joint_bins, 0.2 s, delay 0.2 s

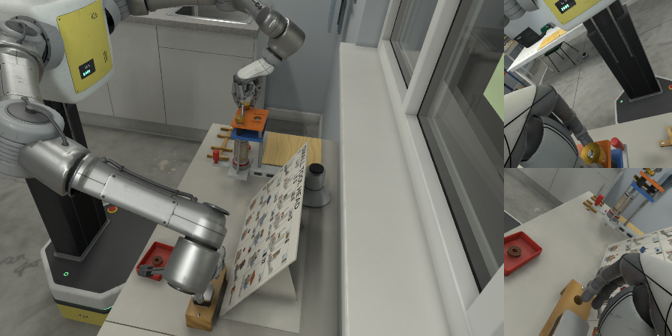R joints 67 69 -86 59 142 -73 -102, 619 -499 121, 0 0 -100, -2 100 0, 58, tips 13 14 134, 25 88 136, 7 88 135, -11 43 72. L joints 90 37 -76 80 133 -90 -94, 597 40 288, 1 -1 -100, 90 43 0, 10, tips 16 -33 134, 16 -70 135, 7 -48 68, -11 -46 61. Torso joints 729. Base. Camera 779 -954 816, -12 78 -61, 98 19 5

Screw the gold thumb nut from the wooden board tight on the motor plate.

128 128 128 127 128 128 128 144 128 128 128 128 128 128 128 128 128 128 128 128 128 128 128 128 128 128 128 30 128 129 128 128 127 128 128 128 128 128 128 128 128 128 128 128
